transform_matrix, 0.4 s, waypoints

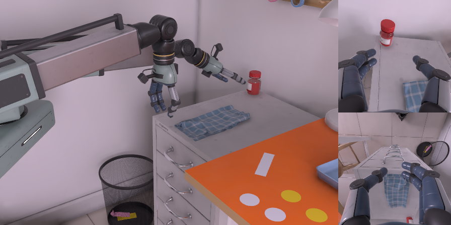R 479 340 772, 2 1 -100, -77 64 -1, 30, tips 0 -24 145, 12 23 146, -12 23 147. L 660 694 750, 70 45 -56, 62 -77 16, 79, tips 0 49 145, 12 -47 146, -12 -48 147. Camera 700 -689 1271, -18 88 -44, 98 20 0
right matrix: -0.643 -0.765 0.022 0.479 -0.765 0.644 0.014 0.340 -0.025 -0.007 -1.000 0.772; gripper: 0.030; thumb: 0.000 -0.024 0.145; index: 0.012 0.023 0.146; middle: -0.012 0.023 0.147
left matrix: 0.358 0.616 0.702 0.660 0.452 -0.772 0.447 0.694 0.817 0.157 -0.555 0.750; gripper: 0.079; thumb: 0.000 0.049 0.145; index: 0.012 -0.047 0.146; middle: -0.012 -0.048 0.147

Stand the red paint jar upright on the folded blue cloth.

right matrix: -0.644 -0.765 0.006 0.478 -0.765 0.644 0.005 0.336 -0.008 -0.001 -1.000 0.773; thumb: 0.000 -0.023 0.145; middle: -0.012 0.022 0.147
left matrix: 0.230 0.661 0.714 0.675 0.200 -0.750 0.630 0.730 0.952 -0.002 -0.305 0.747; gripper: 0.080; thumb: 0.000 0.048 0.145; index: 0.012 -0.048 0.146
